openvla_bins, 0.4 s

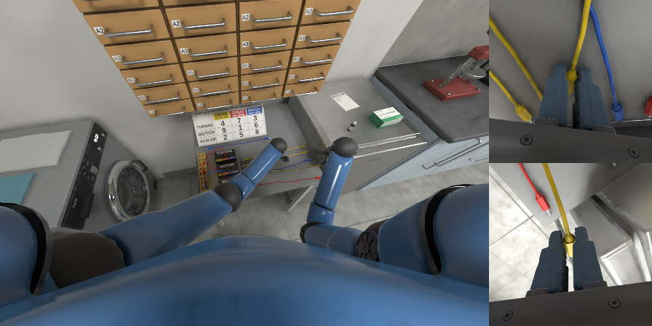R 390 11 771, 20 29 94, 10 -96 27, 12. L 85 29 884, -26 44 86, -18 85 -50, 12. Base. Camera 794, 0 -50 -86

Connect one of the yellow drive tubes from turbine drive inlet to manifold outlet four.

128 128 128 128 128 128 0 130 123 120 128 128 128 0 128 128 128
